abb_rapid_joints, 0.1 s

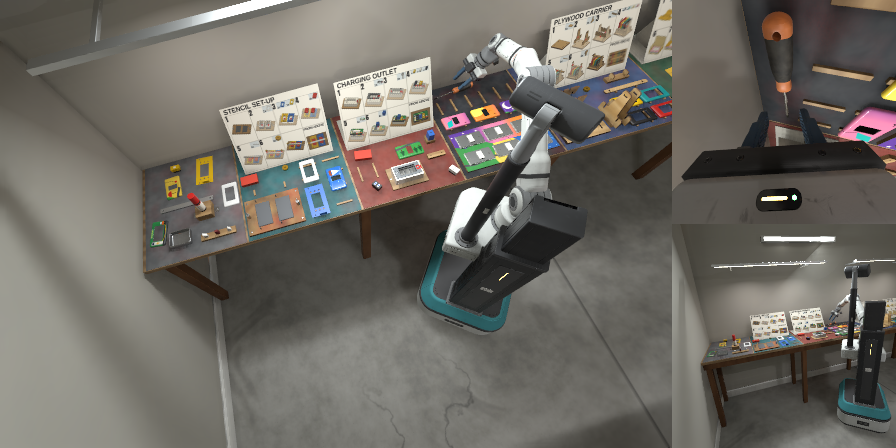R joints -24 47 67 35 66 50, 638 387 67, -16 51 -85, -67 -68 -28, 44. Torso joints 372. Base. Camera -715 314 1226, 36 25 -90, 40 -91 -9
MoveAbsJ [-24.1,47.4,67.1,35.2,66.0,49.7], vmax, fine, tool0;
g_MoveTo 44.5;
Set_torso [372.2];
Set_base [0.0,0.0,0.0];

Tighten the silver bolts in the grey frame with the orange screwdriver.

MoveAbsJ [-23.8,49.3,66.4,35.6,65.0,48.8], vmax, fine, tool0;
Set_base [0.1,0.0,0.0];
